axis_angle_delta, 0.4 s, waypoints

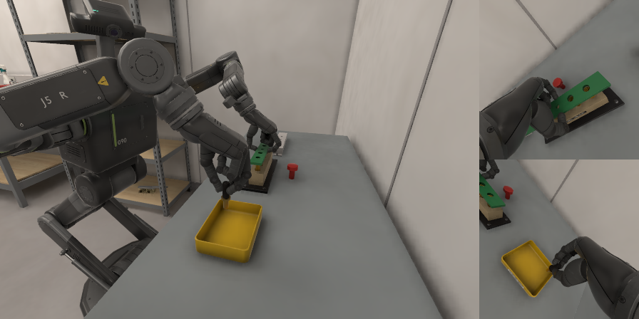R 572 -231 144, 0 0 -100, 90 43 -1, 4, tips 14 36 124, 23 56 125, 6 55 126, -10 43 56, -22 42 51. L 549 103 79, -1 -1 -100, -100 -10 1, 19, tips 17 -23 107, 17 -69 108, 6 -45 63, -10 -42 56, -22 -42 51. Base. Camera 726 -554 351, -33 85 -40, 93 36 0

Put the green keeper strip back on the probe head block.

right position: 0.0 0.0 0.0; gripper: 0.0; thumb: 0.0 1.0 -0.3; index: -0.1 -0.6 -0.2; middle: 0.0 -0.6 -0.2; ring: 0.0 0.0 0.0; little: 0.1 -0.1 0.1
left position: 0.1 0.0 -0.2; gripper: 0.4; thumb: 0.1 -1.2 -0.4; index: 0.2 1.1 -0.5; middle: 0.0 0.0 0.0; ring: 0.0 0.0 0.0; little: 0.0 0.0 0.0
